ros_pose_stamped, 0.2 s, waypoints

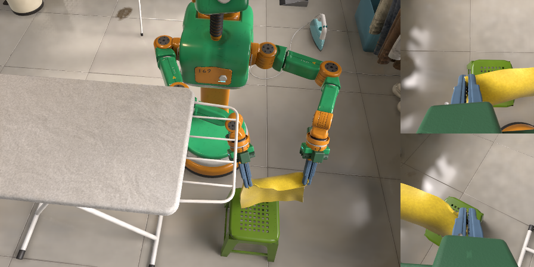R 472 155 566, 54 30 -79, 41 -91 -6, 3. L 448 352 579, 49 -1 -87, 9 -99 7, 3. Camera 944 49 1574, -55 -7 -84, -11 99 -1
right_pose: {position: {x: 0.4717, y: 0.1546, z: 0.5659}, orientation: {x: -0.927, y: -0.188, z: -0.310, w: 0.097}}
right_gripper: {position: 0.0027}
left_pose: {position: {x: 0.4477, y: 0.3521, z: 0.5787}, orientation: {x: 0.965, y: 0.052, z: 0.255, w: 0.021}}
left_gripper: {position: 0.0029}

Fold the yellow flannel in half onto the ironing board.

right_pose: {position: {x: 0.4723, y: 0.1535, z: 0.5662}, orientation: {x: -0.927, y: -0.188, z: -0.310, w: 0.095}}
right_gripper: {position: 0.0008}
left_pose: {position: {x: 0.4475, y: 0.3530, z: 0.5791}, orientation: {x: 0.965, y: 0.052, z: 0.255, w: 0.019}}
left_gripper: {position: 0.0000}
